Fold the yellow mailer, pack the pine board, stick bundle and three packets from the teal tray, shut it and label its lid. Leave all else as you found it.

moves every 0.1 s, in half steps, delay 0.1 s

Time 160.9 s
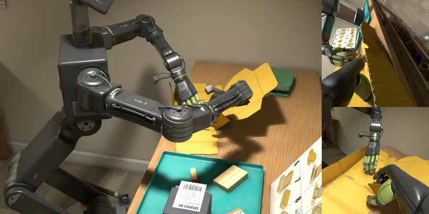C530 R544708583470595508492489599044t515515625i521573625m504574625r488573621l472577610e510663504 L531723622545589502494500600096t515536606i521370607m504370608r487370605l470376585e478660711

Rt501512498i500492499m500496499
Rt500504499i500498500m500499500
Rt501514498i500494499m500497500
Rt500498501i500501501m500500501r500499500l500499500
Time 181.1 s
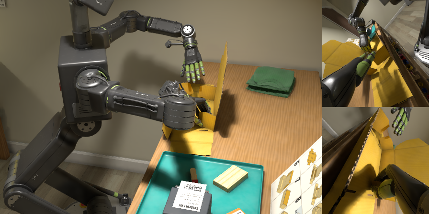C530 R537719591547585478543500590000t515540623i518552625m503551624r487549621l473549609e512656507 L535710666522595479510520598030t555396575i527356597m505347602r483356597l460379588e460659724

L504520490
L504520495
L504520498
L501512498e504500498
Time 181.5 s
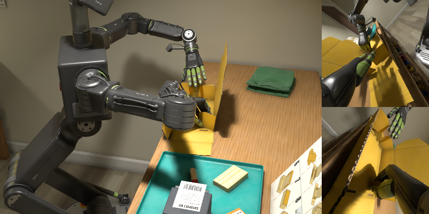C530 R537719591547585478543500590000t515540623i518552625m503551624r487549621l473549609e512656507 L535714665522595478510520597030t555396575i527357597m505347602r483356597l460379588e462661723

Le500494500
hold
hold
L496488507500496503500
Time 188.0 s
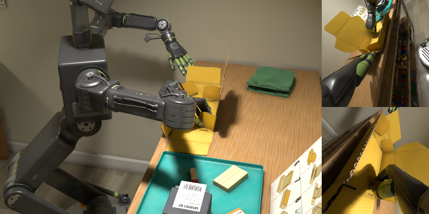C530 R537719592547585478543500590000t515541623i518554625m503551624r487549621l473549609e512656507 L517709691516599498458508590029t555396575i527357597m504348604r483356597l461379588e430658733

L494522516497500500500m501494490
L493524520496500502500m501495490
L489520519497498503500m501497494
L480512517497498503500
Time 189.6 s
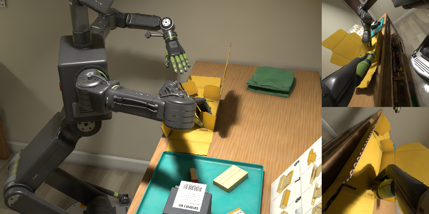C530 R537719591548585478543500590000t516541623i518554625m503551624r487549621l473549609e512656507 L515706681510598484483518597030t555396575i527357597m504347602r483356597l460379588e440658731

L534504463497516500500
L532508466498514499500
L532508469498512499500
Rt501526487 L531508474497510500500
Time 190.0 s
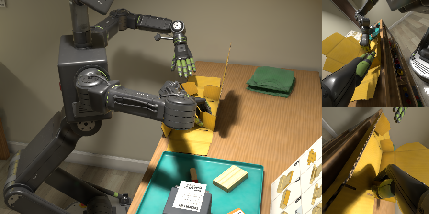C530 R537719591548585478543500590000t516541623i518554625m503551624r487549621l473549609e512656507 L523708672508598480496520598030t555396575i527357597m504346602r483356597l460379588e452659728

L528510477498508499500
L516512485500504500500
L502514494
L498514499
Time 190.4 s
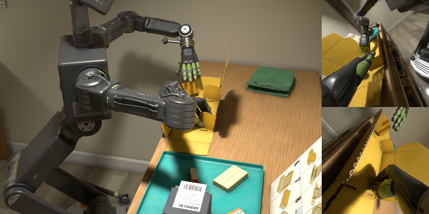C530 R537719591547585478543500590000t516541623i518554625m503551624r487549621l473549609e512656507 L527711669507598479500521598030t555396575i527357597m504346602r483356597l460379588e457660725

L498512499
L500510500e503498500
L501508498
L508504497
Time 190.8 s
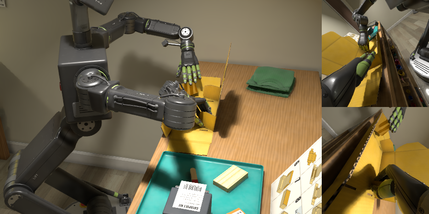C530 R537719592548585478543499590000t516541623i518554625m503551624r487549621l473549609e512656507 L527713669507598479500521598030t555396575i527357597m504346602r483356597l460379588e458661725

Rt503528486i501482492m501493497 L514504496m500500499
L515504495
L515502495
L515502495
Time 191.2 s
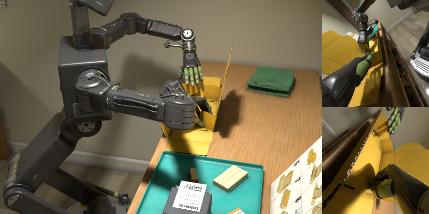C530 R538718591548585478544499590000t519540623i525553625m504550624r488548620l473549609e511656506 L530714669507598479500521598030t555396575i527356597m504347602r483356597l460379588e461661724

L512504495
L511504496
L511502496m500500501
L508500497
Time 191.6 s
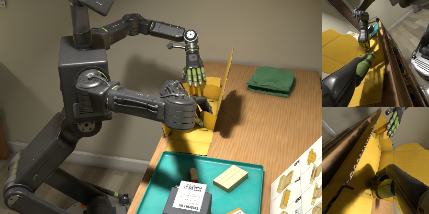C530 R538718591548585478544499590000t520540623i525553625m504550624r488548620l473549609e511656506 L533715668507598479500521598030t555396575i527356597m504346601r483356597l460379588e463662722

hold
hold
hold
Lm500500499
hold
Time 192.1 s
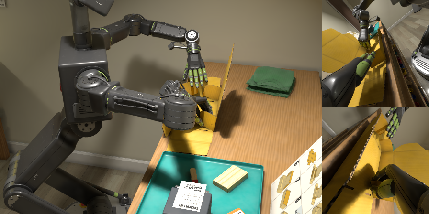C530 R538718591548585478544499590000t520540623i525553625m504550624r488548620l473549609e511656506 L534716668507598479500521598030t555396575i527356597m504347602r483356597l460379588e464662722

L497498500m500500499
hold
hold
hold
L498502499
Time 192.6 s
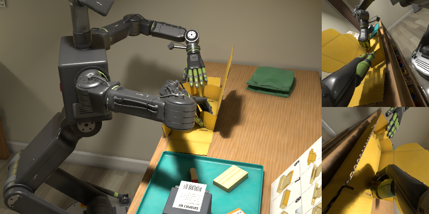C530 R538718591548585478544499590000t520540623i525553625m504550624r488548620l473549609e511656506 L534716668507598479500521598030t555396575i527356597m504347601r483356597l460379588e464662722

L497506500
L498508499
L498506499
hold
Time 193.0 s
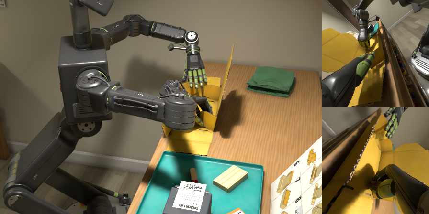C530 R538718591548585478544499590000t520540623i525553625m504550624r488548620l473549609e511656506 L533717668507598479500521598030t555396575i526356596m504347601r483356597l460379588e463663722

L498500499
hold
hold
Li501501501
L498496499
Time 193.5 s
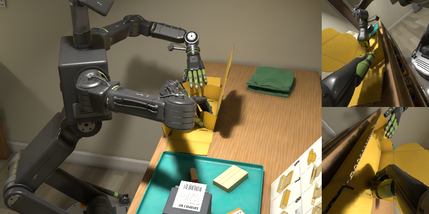C530 R538718591548585478544499590000t520540623i525553625m504550624r488548620l473549609e511656506 L533717668507598479500521598030t555396575i526356596m504347601r483356597l460379588e463663722

L496484502501498498500
L493470505501496498500
L492464506500494500500
L491468508500492500500i499500500e484482510
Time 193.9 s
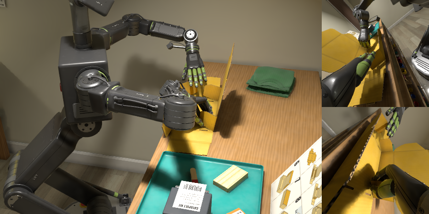C530 R538718591548585478544499590000t520540623i525553625m504550624r488548620l473549609e511656506 L532713669508598480498520598030t555396575i527357597m504347601r483356597l460379588e461661724

L490478515500490500500e477484512
L486488519500488500500
L478496526499486502500
L471498533499484502500
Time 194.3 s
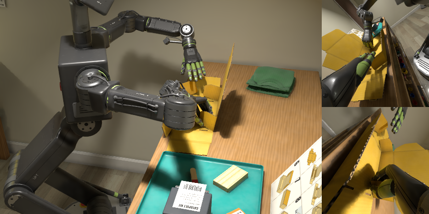C530 R538718591548585478544499590000t520540623i526553625m504550624r488548620l473549609e512655506 L530710673509598480489520597030t555396575i526357597m504347601r483356597l460379588e454659727

L463500542499480502500
L460500550502478501500
L457500553502478501500
L456502554499476502500
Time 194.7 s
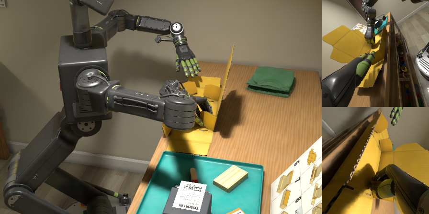C530 R538718591548585478544499590000t520540623i526553625m504550624r488548620l473549609e511655506 L522710683511598482474520595030t555396575i526357597m504347601r483356597l460379588e440659731

L453510555497476503500
L449520553498476506500
L450526549498474506500
L458534543499476504500
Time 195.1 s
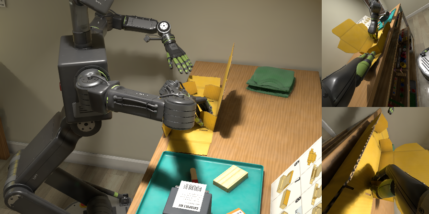C530 R538718591548585478544499590000t520540623i526553625m504550624r488548620l473549609e511655506 L511713695512598482456521587030t555396575i526357597m504347601r483356597l460379588e423660733

L477548533497480503500
L492558522499486502500
L501552511500492500500
L505538504498498499500
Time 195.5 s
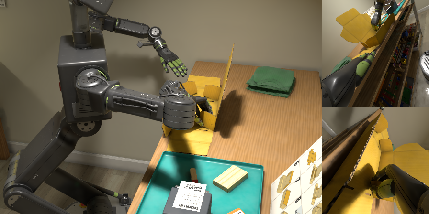C530 R538718591548585478544499590000t519540624i526553625m504550624r488548620l473549609e511655506 L507724702512598483444521580030t555396575i526357597m504347601r483356597l460379588e419661733

L515522497498504499500
L526508494498506499500
L536502489498506499500
L540500487500506500500e548500499
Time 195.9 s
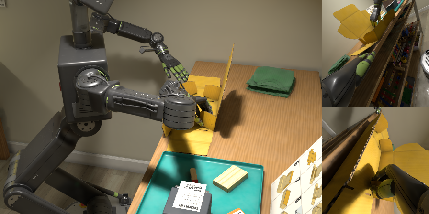C530 R538718591548585478544499590000t519540624i526553625m504550624r488548620l473549609e511655506 L512729702513597480447524581030t555396575i526357597m504347601r483356597l460379588e426663733

L543500487500506500500
L546498487498506499500
L544500485500506500500
L541496486501504498500
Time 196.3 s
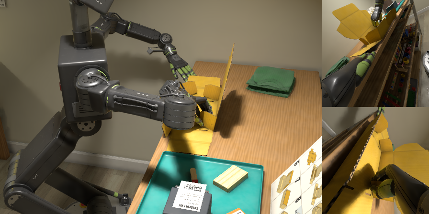C530 R538718591548585478544499590000t519540624i526553625m504550624r488548620l473549609e512655506 L521729699512597479450524583030t555396575i526357597m504347601r483356597l460379588e438663732

L528492492501506498500
L514488499501508498500
L510484501501508498500
L511482499503508497500
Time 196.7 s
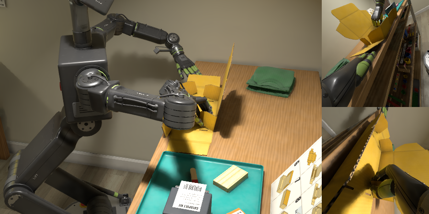C530 R538718591548585478544499590000t519540624i526553625m504550624r488548620l473549609e512655506 L527728698512597479455524586030t555396575i526357597m504347601r483356597l460379588e443664730

L514480499504510498500
L514476499504512498500
L517474499503514500500
L518472497503516500500i500499499
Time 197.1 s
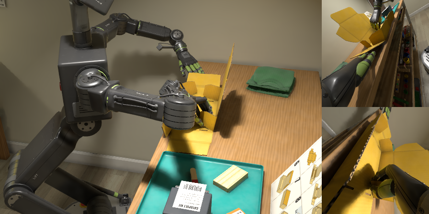C530 R538718591548585478544499590000t519540624i526553625m504550624r488548620l473549609e512655506 L530724699511597481463522590030t555396575i526357597m504347601r483356597l460379588e448663729

L522468493503518500500e540486487
L523466491504520501500i501499499
L523464491504524501500
L522462490504524501500
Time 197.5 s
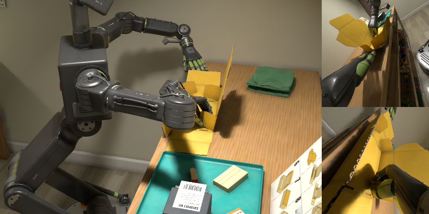C530 R538718591548585478544499590000t519540624i526553625m504550624r488548620l473549609e511655506 L535716697508598481479520596030t555396575i527357597m504347602r483356597l460379588e457660725

L523464486503524503500
L523466483502524504500
L523466480502522504500m500499500
L521468476502522504500i499500500
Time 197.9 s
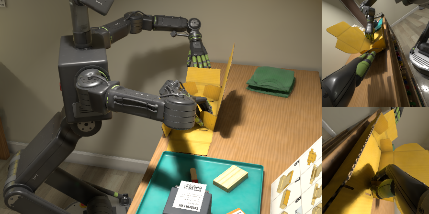C530 R538718591548585478544499590000t519540624i526553625m504550624r488548620l473549609e511655506 L540709694502598482496518598030t555396575i527356597m504348603r483356597l460379588e469658719

L517472475500520503500
L514476475502516501500m500500499l500501501
L510480477502512501500m500501500l500498497
L508484475500510500500m499499499
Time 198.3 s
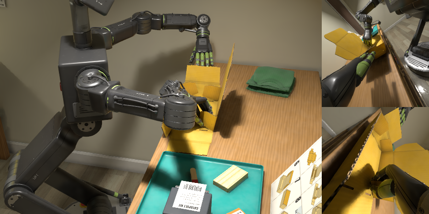C530 R538718591548585478544499590000t519540624i526553625m504550624r488548620l473549609e511655506 L543704689498599483509517598029t555396575i526356597m505350605r483356597l461381590e477657712

L505488476500510500500m499496496
L505490478500508500500m499496495
L504490480500508500500m499497496
L502490483500506500500m499497496e513490488
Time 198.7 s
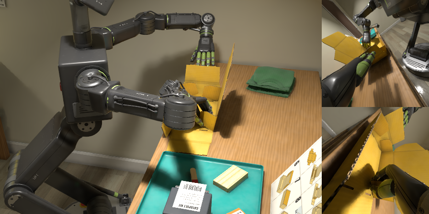C530 R538718591548585478544499590000t519540624i526553625m504550624r488548620l473549609e511655506 L545702685497598483516517597030t555396575i526356597m504348603r483356597l461379588e481656709

L502492489500504500500
Lm500497497
hold
hold
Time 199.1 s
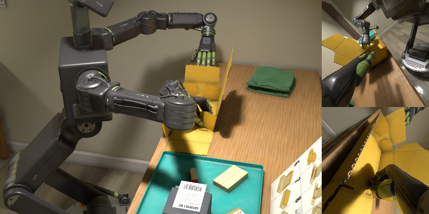C530 R538718591548585478544499590000t519540624i526553625m504550624r488548620l473549609e511656506 L545701684497599483517517597031t555396575i526356597m504345601r483356597l461379588e482655708

Lm501500500
Lt514509503i499502502m500501501
Lt530536517i497506506m500507505r501502502
Lt523570532i496511508m500513507r502506505l502497496
